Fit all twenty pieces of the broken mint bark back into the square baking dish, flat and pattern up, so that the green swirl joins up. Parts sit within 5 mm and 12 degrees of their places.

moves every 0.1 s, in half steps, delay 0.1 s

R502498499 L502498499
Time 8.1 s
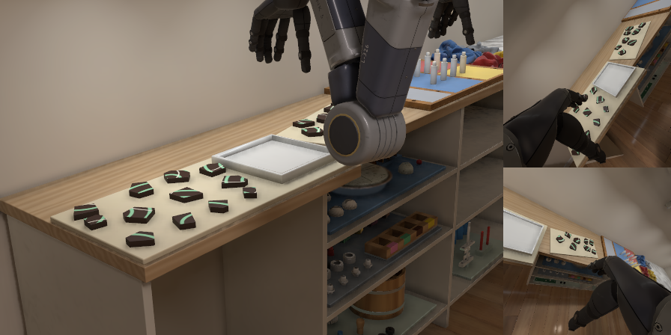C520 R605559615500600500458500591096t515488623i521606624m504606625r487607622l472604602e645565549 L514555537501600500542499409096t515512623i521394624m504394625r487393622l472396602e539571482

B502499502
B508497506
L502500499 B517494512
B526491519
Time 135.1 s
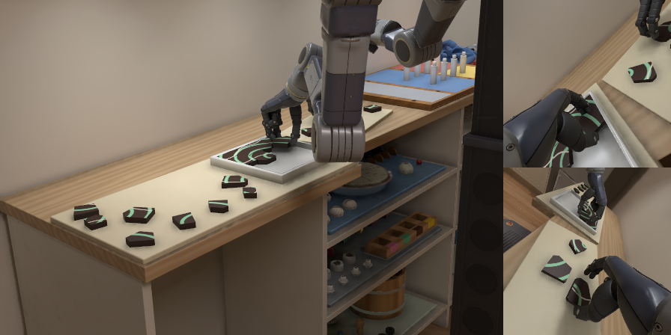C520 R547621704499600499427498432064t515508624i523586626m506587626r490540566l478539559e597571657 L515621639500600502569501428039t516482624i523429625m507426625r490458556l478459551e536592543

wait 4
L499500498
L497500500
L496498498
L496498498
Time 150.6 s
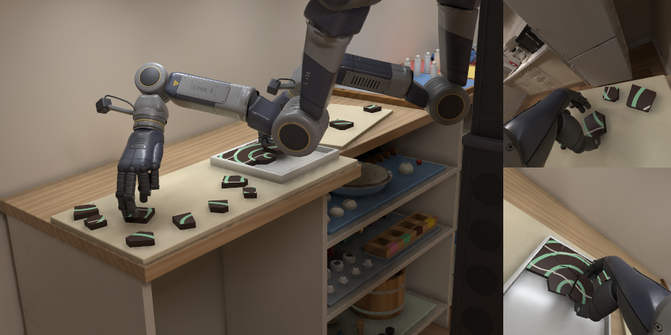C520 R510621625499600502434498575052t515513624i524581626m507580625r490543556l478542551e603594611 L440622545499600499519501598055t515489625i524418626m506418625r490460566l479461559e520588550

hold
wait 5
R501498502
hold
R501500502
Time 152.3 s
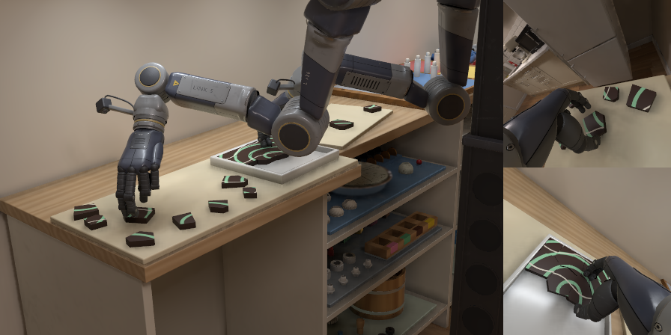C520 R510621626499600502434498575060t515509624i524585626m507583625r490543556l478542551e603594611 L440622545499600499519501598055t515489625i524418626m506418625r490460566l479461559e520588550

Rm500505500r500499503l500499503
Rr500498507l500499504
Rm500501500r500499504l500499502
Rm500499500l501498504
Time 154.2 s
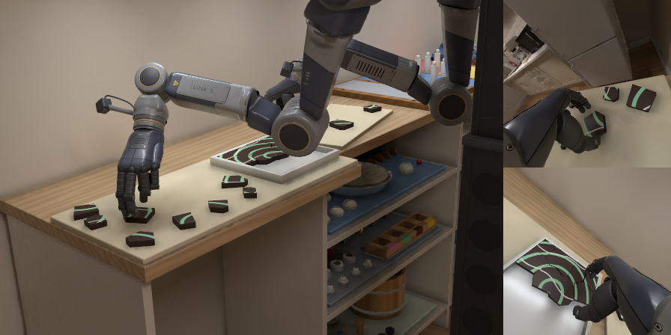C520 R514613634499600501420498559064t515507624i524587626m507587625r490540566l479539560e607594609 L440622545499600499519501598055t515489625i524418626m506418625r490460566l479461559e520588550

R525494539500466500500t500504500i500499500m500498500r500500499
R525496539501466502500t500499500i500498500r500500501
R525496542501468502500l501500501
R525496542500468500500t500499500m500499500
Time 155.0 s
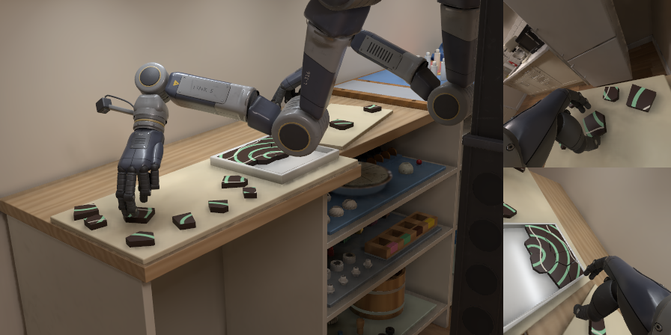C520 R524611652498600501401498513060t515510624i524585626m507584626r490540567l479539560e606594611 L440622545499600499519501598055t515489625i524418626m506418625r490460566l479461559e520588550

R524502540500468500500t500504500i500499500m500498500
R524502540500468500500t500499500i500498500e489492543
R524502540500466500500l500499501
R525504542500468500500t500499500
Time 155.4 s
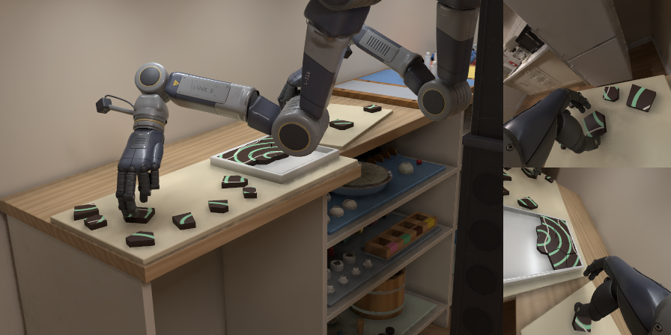C520 R529612662498600500401498488055t515512624i524583626m507582626r490540566l479540559e604592620 L440622545499600499519501598055t515489625i524418626m506418625r490460566l479461559e520588550

R525510542500468500500
R524516540502468499500
R517530530500476500500
R513542518500484500500
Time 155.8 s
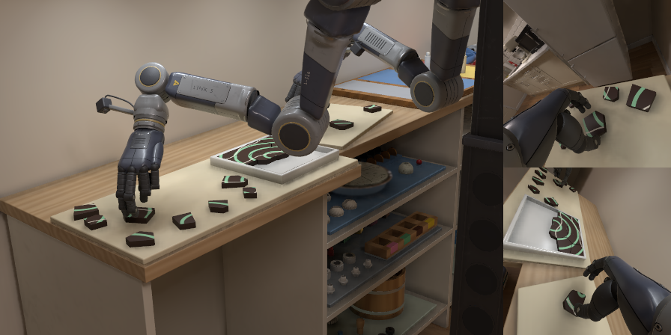C520 R534615671498600500407498464055t515512624i524582626m507582626r490540566l479539560e602590628 L440622545499600499519501598055t515489625i524418626m506418625r490460566l479461559e520588550

R508536509
R503520500
R502508496
hold
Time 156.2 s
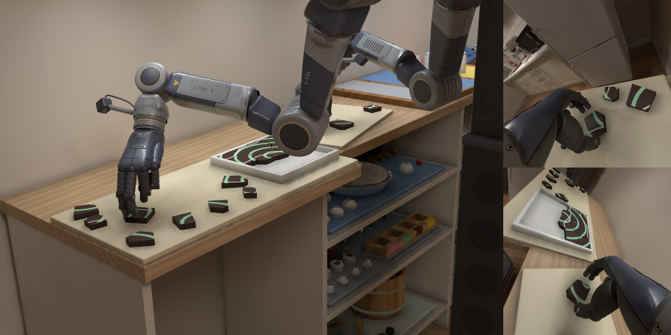C520 R535622672498600499408498460055t515512624i524582626m507582626r490540566l479539560e602590628 L440622545499600499519501598055t515489625i524418626m506418625r490460566l479461559e520588550

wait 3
R502500499
hold
L502504499
L502508496
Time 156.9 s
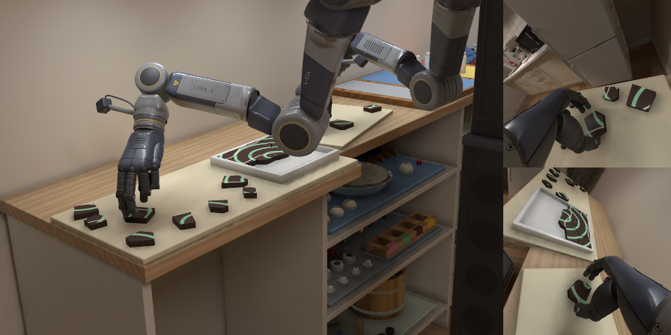C520 R535622672498600500408498460055t515512624i524582626m507582626r490540566l479539560e602590628 L440622545499600499519501598055t515489625i524418626m506418625r490460566l479461559e520588550

L502512496500502500500
R502498499 L503514497
L503512497
L500508497
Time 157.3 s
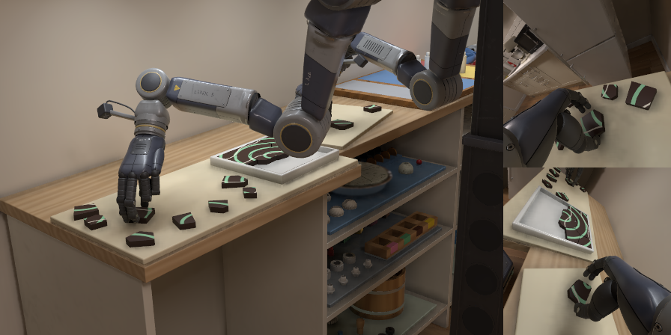C520 R535622672498600500408498460055t515512624i524582626m507582626r490540566l479539560e602590628 L441625544499600499520502598055t515489625i524418626m506418625r490460566l479461559e521588549

hold
L502500499
Lt500496500i500504500m500504500
Lt500495500i500505500m500505500
Li500505500m500505500
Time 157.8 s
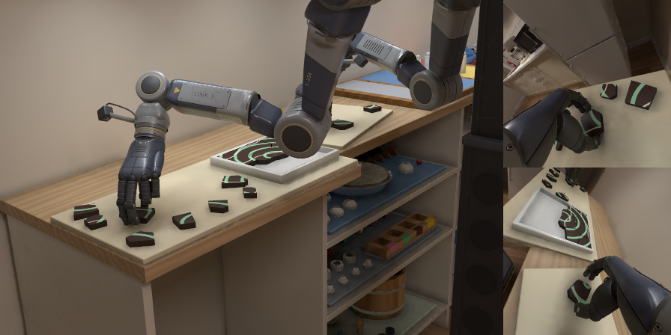C520 R535622672498600500408498460055t515512624i524582626m507582626r490540566l479539560e602590628 L440626544499600499520501598052t515487625i524420626m506420625r490460566l479461559e521588549

Lt500495500i500505500m500505500
Lt499500500i500506500m500505500
Li500501500m501500500
Lt500495499i499501499m500501499r500500499
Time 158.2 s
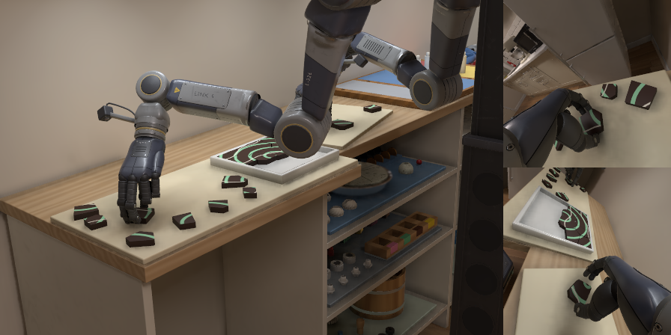C520 R535622672498600500408498460055t515512624i524582626m507582626r490540566l479539560e602590628 L440626544499600499520501598046t515486625i524425626m506425626r490460566l479461559e521588549

Lt501488498i499502499m500502499r500500497l500500497
Lt501490498l501500497
Lt501491499i500505500m500505499r500500497
Lt501492499r500500497l501499498
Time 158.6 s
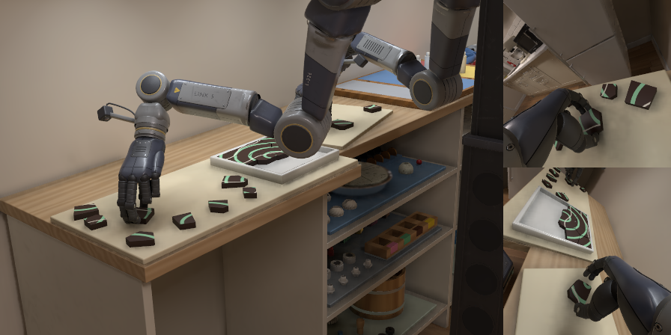C520 R535622672498600500408498460055t515512624i524582626m507582626r490540566l479539560e602590628 L440626544499600499520501598044t515483624i524424625m506424625r490460563l479461557e521588549

Ll500500498
Lr500500497l500500498
Lr500500497l500500498
hold
Lr500499497l500499498
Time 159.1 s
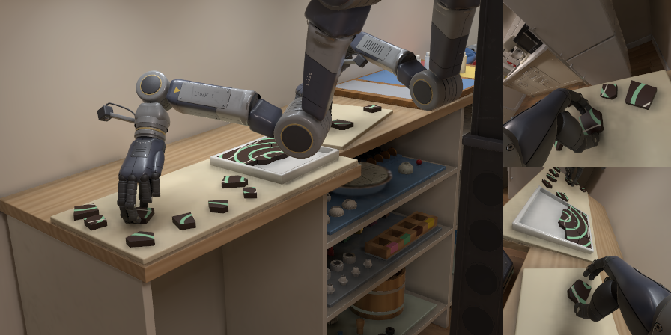C520 R535622672498600500408498460055t515512624i524582626m507582626r490540566l479539560e602590628 L440626544499600499520501598044t516483624i524424626m506424625r490460559l479460553e521588549

hold
hold
L502494499r500499499l500499499
L502488499
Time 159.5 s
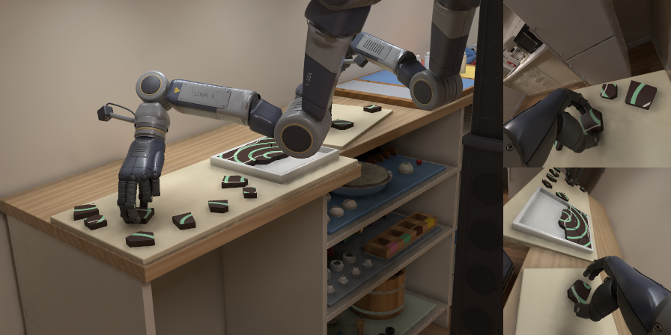C520 R535622672498600500408498460055t515512624i524582626m507582626r490540566l479539560e602590628 L441626544499600499520501598044t516483624i524424626m506424625r490459557l479459552e521588549

L503476500
L507466505501504502500r499499499
L516460513500516500500
L527460522500524500500
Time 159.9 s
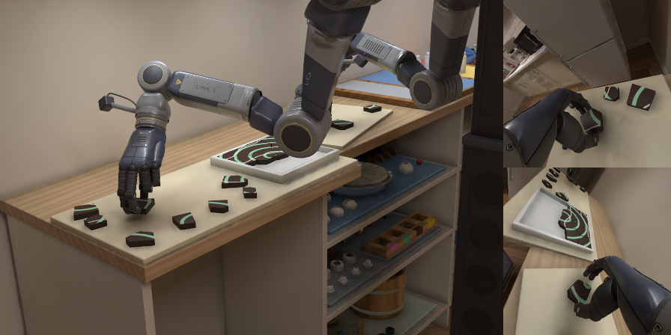C520 R535622672498600500408498460055t515512624i524582626m507582626r490540566l479539560e602590628 L442619546499600499525501597044t516484624i524424626m506424625r490458556l478458551e522589548

L532468528500530500500
L533478530500532500500
L533484530500532500500
L533486532500534500500
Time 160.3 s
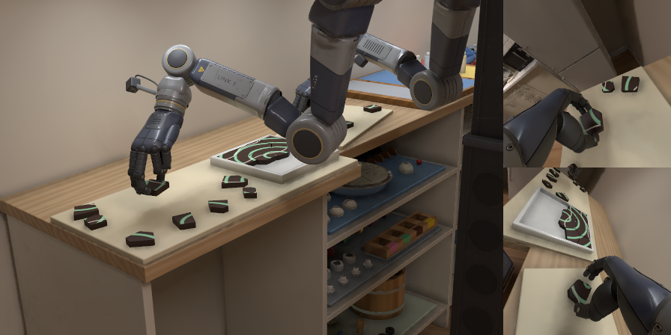C520 R535622672498600499408498460055t515512624i524582626m507582626r490540566l479539560e602590628 L449613552498600499547502588044t516484624i524424626m506424625r490458556l478458551e528591544

L533490532500534500500
L533492532502534499500
L533494530502532499500
L535496528500532500500
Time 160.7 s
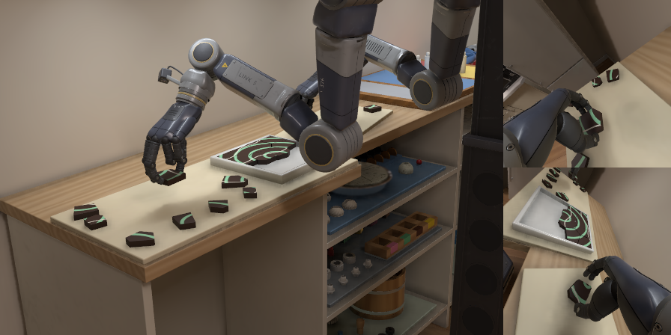C520 R535622672498600499408498460055t515512624i524582626m507582626r490540566l479539560e602590628 L456612560498600500568501573044t516484624i524424626m506424625r490458556l478458551e534593538

L536496530500532500500
L534496531500534500500
L533496530500534500500
L533496530502532499500
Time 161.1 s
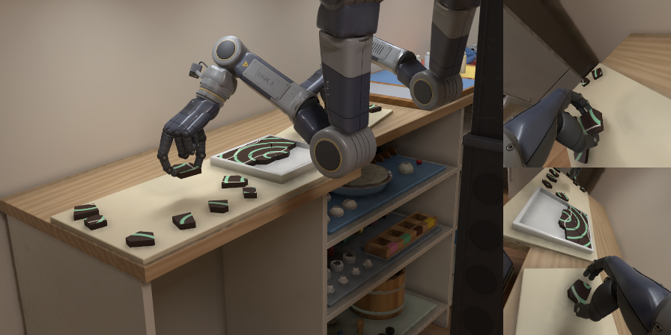C520 R535622672498600499408498460055t515512624i524582626m507582626r490540566l479539560e602590628 L464611567498600500585502553044t516483624i524424626m506424625r490458556l478458551e538594531

L534496531502532499500
L536498533500532500500
L536498530500532500500
L536498530502534499500
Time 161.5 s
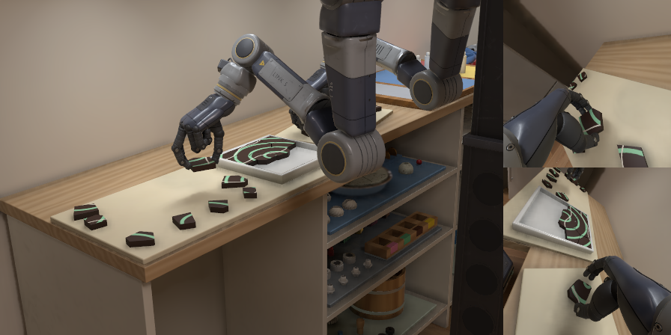C520 R535622672498600499408498460055t515512624i524582626m507582626r490540566l479539560e602590628 L472611574498600501595501531044t516483624i524424626m506424625r490458556l478458551e541594526

L536498530502534499500
L534498531501532502500
L532498531500532500500
L532498531500534500500
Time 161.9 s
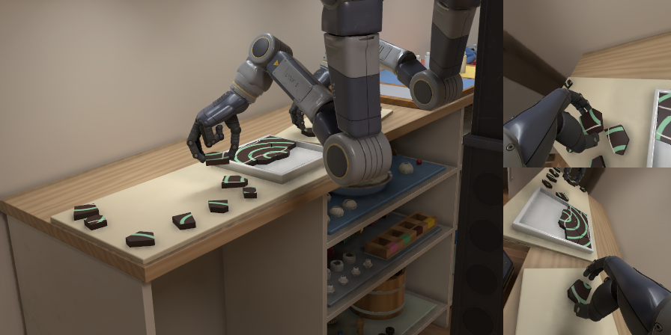C520 R535622672498600500408498460055t515512624i524582626m507582626r490540566l479539560e602590628 L479610581499600501600501506044t516483624i524424626m506424625r490458556l478458551e542594521

L534500531500534500500
L534500531502532499500
L533500530502532499500
L533500530500534500500
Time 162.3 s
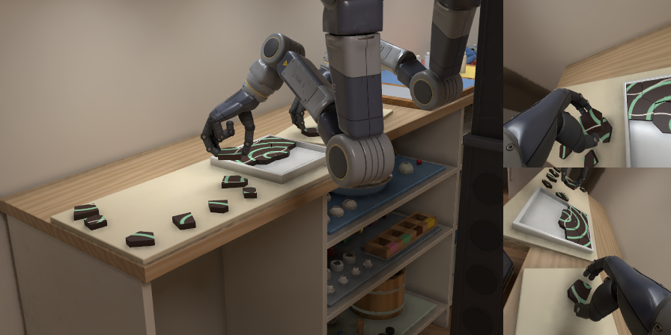C520 R535622672498600499408498460055t515512624i524582626m507582626r490540566l479539560e602590628 L487610589499600502598501480044t516483624i524424626m506424625r490458556l478458551e543594518

L533502530500534500500
L534502531502532499500
L534504531503532500500
L533506530501534502500
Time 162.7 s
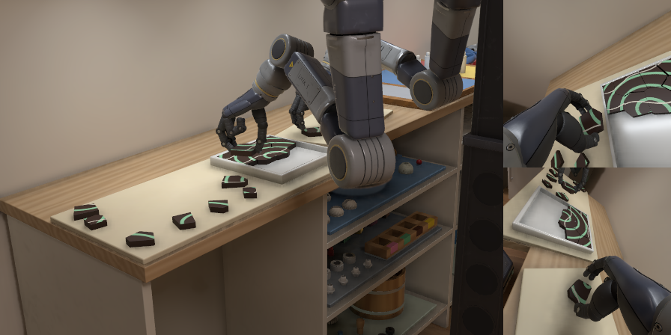C520 R535622672498600499408498460055t515512624i524582626m507582626r490540566l479539560e602590628 L494611596500600502590501456044t516483624i524424626m506424625r490458556l478458551e543594516

L533512530500534500500
L532520528502530499500
L524530519502522499500
L515534511500514500500
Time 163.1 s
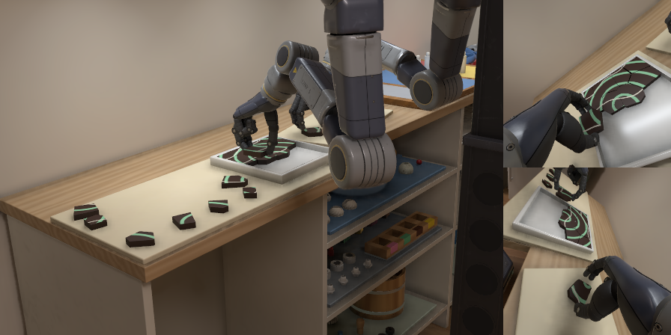C520 R535622672498600499408498460055t515512624i524582626m507582626r490540566l479539560e602590628 L500616602500600502578501437044t516483624i524424626m506424625r490458556l478458551e543593514

L508526504
L503514500
hold
L500500497
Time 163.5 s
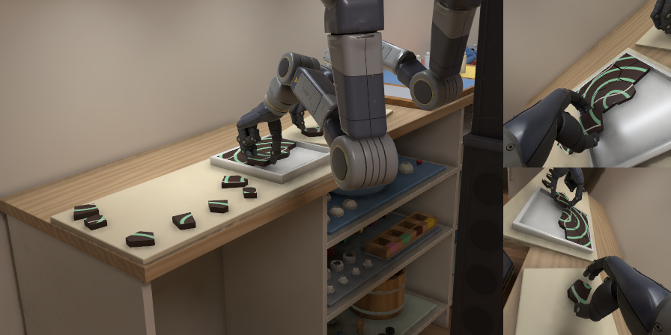C520 R535622672498600500408498460055t515512624i524582626m507582626r490540566l479539560e602590628 L501620603500600502576501435044t516483624i524424626m506424625r490458556l478458551e543593513

hold
L500498497
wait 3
L500500500
L500502500
L500504500
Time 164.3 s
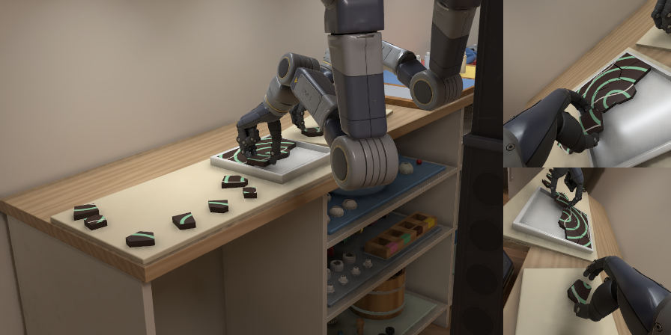C520 R535622672498600500408498460055t515512624i524582626m507582626r490540566l479539560e602590628 L501620603500600502576501435044t516483624i524424626m506424625r490458556l478458551e543593513

L499504498
L499504498
hold
hold
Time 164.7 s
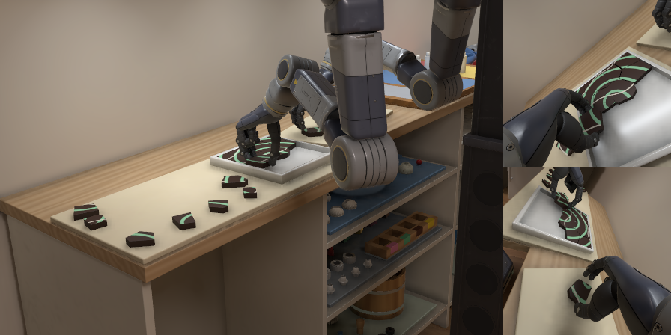C520 R535622672498600500408498460055t515512624i524582626m507582626r490540566l479539560e602590628 L501621603500600502576501435044t516483624i524424626m506424625r490458556l478458551e543593513

L500498500
L498498501
L497500500
L497500500
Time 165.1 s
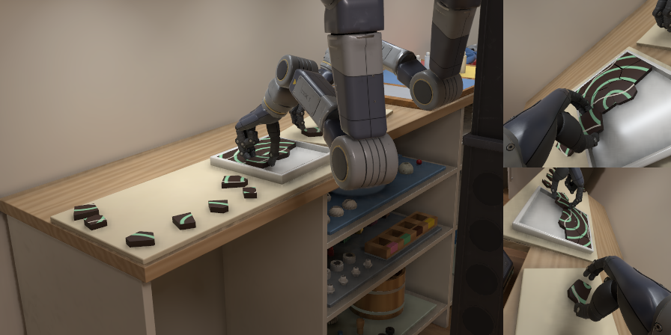C520 R535622672498600499408498460055t515512624i524582626m507582626r490540566l479539560e602590628 L500621603500600502576501435044t516483624i524424626m506424625r490458556l478458551e543593513

hold
L500498500
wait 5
Lt500496500i500503500m500502500
Lt500501500i500501500m500501500
Lt500501500i500498500m500498500
Lt500502500i500497500m500497500
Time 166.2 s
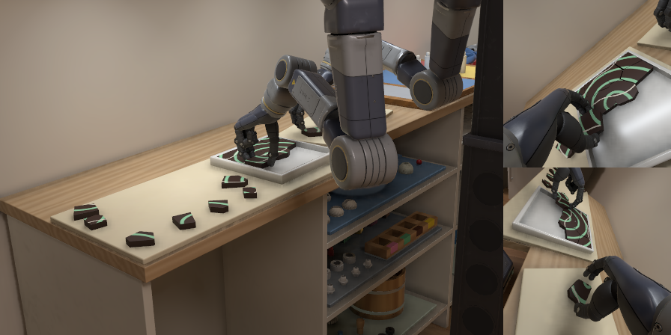C520 R535622672498600499408498460055t515512624i524582626m507582626r490540566l479539560e602590628 L500621603500600502576501435047t515485624i524424626m506424625r490458556l478458551e543593514

Lt500503500i500495500m500496500
Lt500504500i500494500m500495500r500501502l500501501
Lt500503500i500496500r501503503l500502504
Lt500501500r500501506l500501503
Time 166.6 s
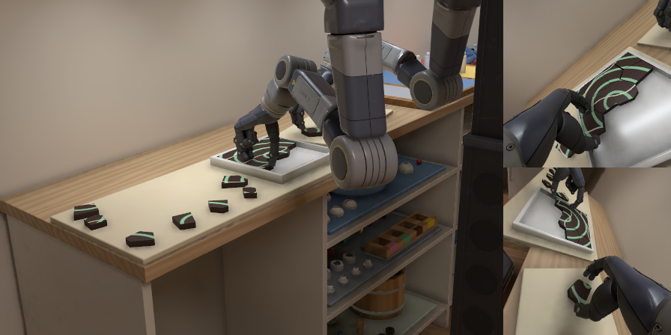C520 R535622672498600500408498460055t515512624i524582626m507582626r490540566l479539560e602590628 L500621603500600502576501435056t515489624i524418626m506418625r490460558l478459553e543593514

Lr500500504l501502503
Lr500500503l501501504
Lr500500502l501501504
Lr500500502l500499503
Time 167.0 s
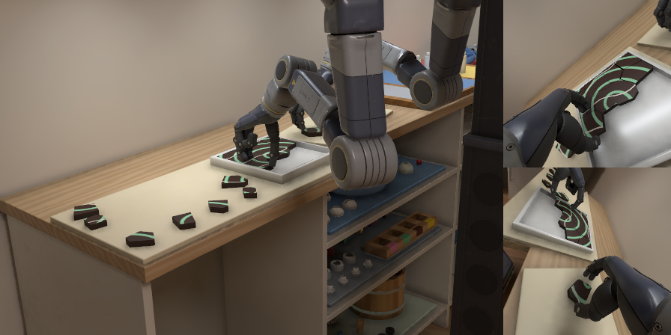C520 R535622672498600499408498460055t515512624i524582626m507582626r490540566l479539560e602590628 L500621603500600502576501435056t515489624i524418626m506418625r490460563l479461558e543593514

Lr500500502l500500502
Lr500500502
Lr500500502
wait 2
L500494500
L499488498
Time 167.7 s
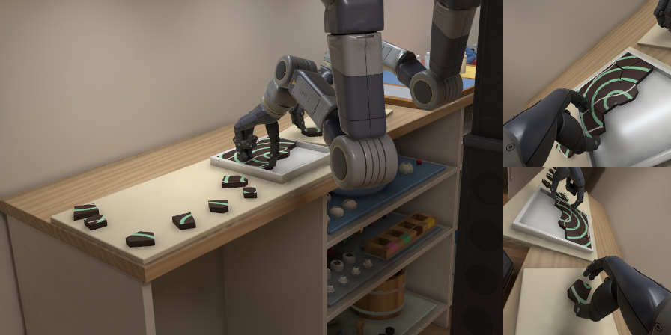C520 R535622672498600500408498460055t515512624i524582626m507582626r490540566l479539560e602590628 L500621603500600502576501435056t515489624i524418626m506418625r490460566l479461560e543593514

L499478496500496500500
L499472496500488500500
L498472494500478500500
L495478491500472500500
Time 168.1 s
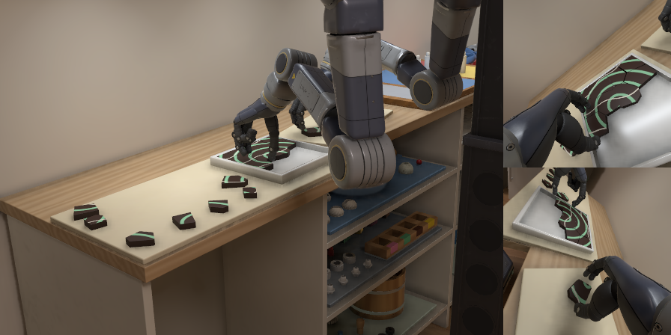C520 R535622672498600500408498460055t515512624i524582626m507582626r490540566l479539560e602590628 L499616603500600502580501440056t515489624i524418626m506418625r490460566l479461560e542594517

L494484490500468500500
L495490491500466500500
L495492491500466500500
L495492488500468500500
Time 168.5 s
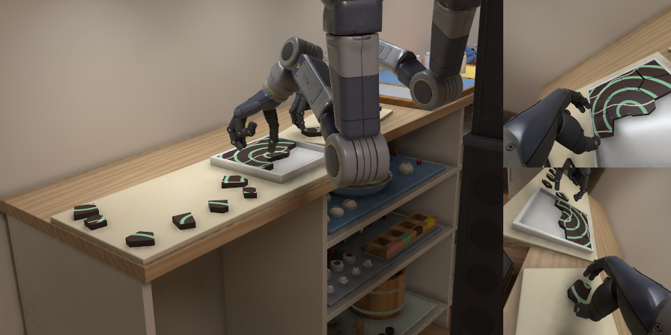C520 R535622672498600500408498460055t515512624i524582626m507582626r490540566l479539560e602590628 L498613601500600502592501462056t515489624i524418626m506418625r490460566l479461560e541594521

L495494488500468500500
L494496490498468501500
L494496490498468501500
L494496490500466500500
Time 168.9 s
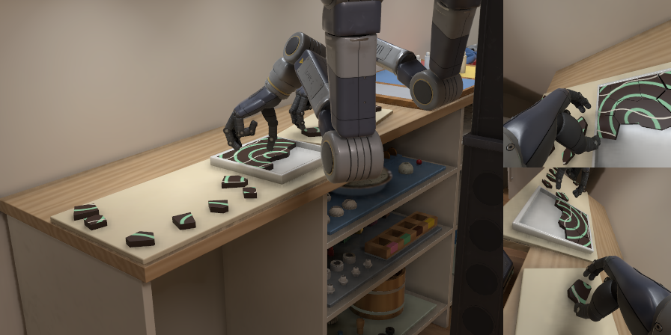C520 R535622672498600500408498460055t515512624i524582626m507582626r490540566l479539560e602590628 L496612599499600502599501486056t515489624i524418626m506418625r490460566l479461560e539594526

L494496490500466500500
L494496490500468500500t500499500
L494498490500468500500i500501500m500501500
L492498488500466500500
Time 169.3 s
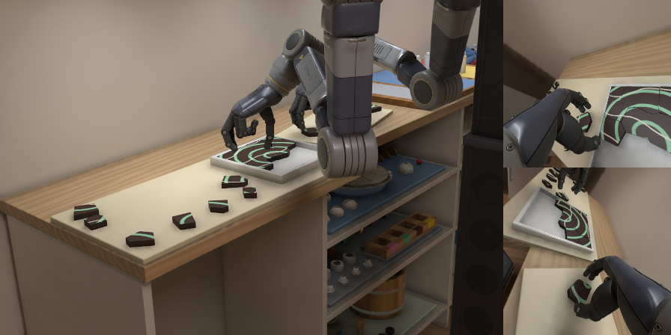C520 R535622673498600500408498460055t515512624i524582626m507582626r490540566l479539560e602590628 L495611598498600502599501512056t515489624i524418626m506418625r490460566l479461560e538594531

L494498490499468498500
L494498490499468498500t500499500
L494498490500466500500
L494498490500468500500t500499500m500501500e507496530
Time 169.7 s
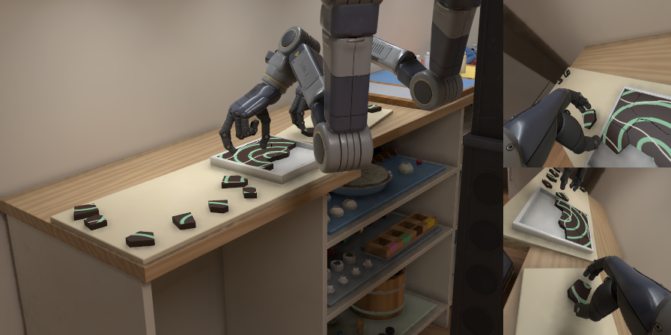C520 R535622673498600500408498460055t515512624i524582626m507582626r490540566l479539560e602590628 L493611596499600501593501537055t515488624i524418626m506418625r490460566l479461560e537593537

L494498492500470500500i500501500e527494535
L495498491500470500500e538490539
L497498490498470501500e541488539
L495500488498468501500e539486543
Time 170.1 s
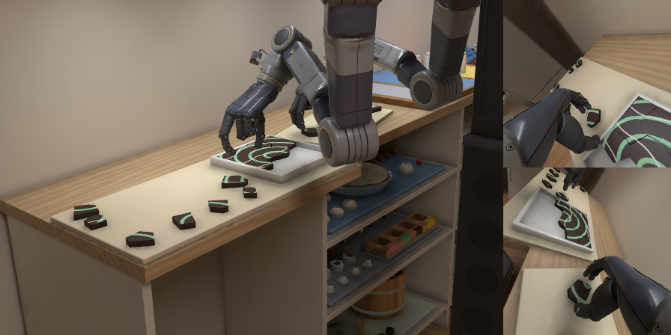C520 R535622673498600500408498460055t515512624i524582626m507582626r490540566l479539560e602590628 L491611594498600501582501558053t515487624i524419626m506419625r490460566l479461560e544592545

L492500488500468500500e535484544
L492500488500468500500e529482543
L494500490500466500500e525480545
L495500488500466500500t500499500i500501500m500501500e522478544
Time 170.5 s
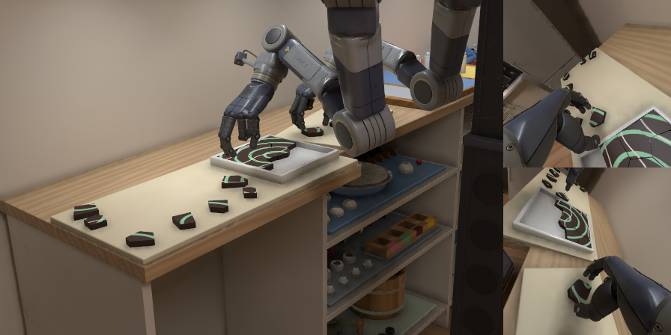C520 R535622673498600499408498460055t515512624i524582626m507582626r490540566l479539560e602590628 L490611592498600500565501576053t515487624i524419626m506419625r490460566l479461560e551588554

L495502488500468500500e518478543
L494502490500468500500e512476542
L494502490500466500500e507474542
L492502488500466500500e505474540
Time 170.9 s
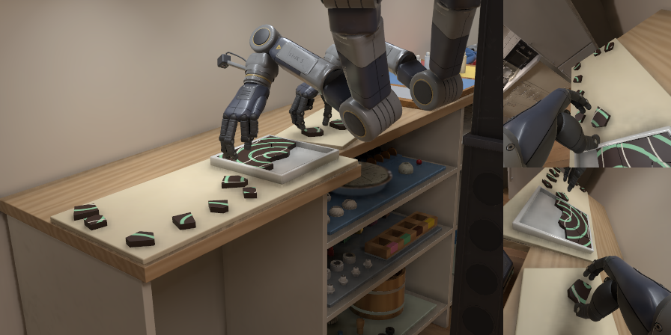C520 R535622673498600500408498460055t515512624i524582626m507582626r490540566l479539560e602590628 L488611590499600499543501590052t515487624i524420626m506420625r490460566l479461560e554583563

L492504488498468501500e502474540
L494504490498468501500e498474538
L494504490500468500500e494474536
L494508490500468500500e490476535
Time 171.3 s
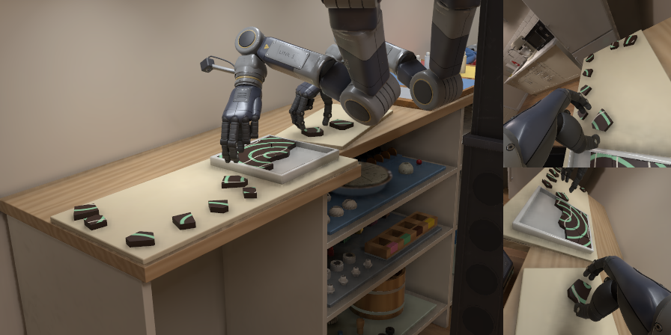C520 R535622673498600499408498460055t515512624i524582626m507582626r490540566l479539560e602590628 L487613588499600498519502598052t515487624i524420626m506420625r490460566l479461560e554577571

L492516488500466500500e489476533
L492522488501468502500e492472533
L495528491501476502500e495474528
L498532494500488500500e498480520
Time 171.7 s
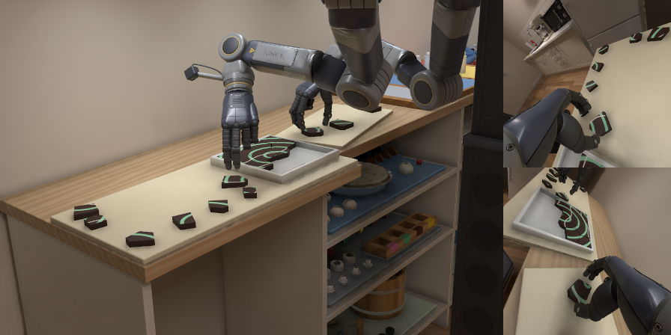C520 R535622673498600499408498460055t515512624i524582626m507582626r490540566l479539560e602590628 L485617586499600498495502600052t515487624i524420626m506420625r490460566l479461560e553572578

L499526496500496500500e499486514
L500516497e501490510
L502508499e501492507
Le498496504
